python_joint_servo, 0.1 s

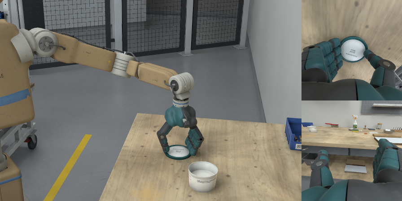R joints 14 32 71 119 -55 -3, 636 -272 73, 65 75 -7, 75 -66 2, 156, tips 0 -96 181, 43 93 184, 14 93 184, -14 93 184, -43 93 184. L joints 7 67 82 -114 93 -121, 410 625 33, 0 1 -100, -44 -90 -1, 73, tips 0 53 180, 43 -46 184, 14 -46 184, -14 -46 184, -43 -46 184. Torso joints 583. Camera 1555 -369 868, -74 55 -39, 59 81 1
right.servo_j([0.244, 0.551, 1.232, 2.076, -0.956, -0.050])
right.gripper.move(0.156)
right.move_thumb(0.000, -0.096, 0.181)
right.move_index(0.043, 0.093, 0.184)
right.move_middle(0.014, 0.093, 0.184)
right.move_ring(-0.014, 0.093, 0.184)
right.move_little(-0.043, 0.093, 0.184)
left.servo_j([0.125, 1.169, 1.440, -1.993, 1.628, -2.116])
left.gripper.move(0.073)
left.move_thumb(0.000, 0.053, 0.180)
left.move_index(0.043, -0.046, 0.184)
left.move_middle(0.014, -0.046, 0.184)
left.move_ring(-0.014, -0.046, 0.184)
left.move_little(-0.043, -0.046, 0.184)
torso.move(0.583)

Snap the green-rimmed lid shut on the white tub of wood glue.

right.servo_j([0.244, 0.552, 1.233, 2.075, -0.956, -0.048])
left.servo_j([0.123, 1.161, 1.437, -2.002, 1.624, -2.117])
left.gripper.move(0.072)
left.move_thumb(0.000, 0.054, 0.181)
left.move_index(0.043, -0.041, 0.184)
left.move_middle(0.014, -0.047, 0.184)
left.move_ring(-0.014, -0.047, 0.184)
left.move_little(-0.043, -0.041, 0.184)
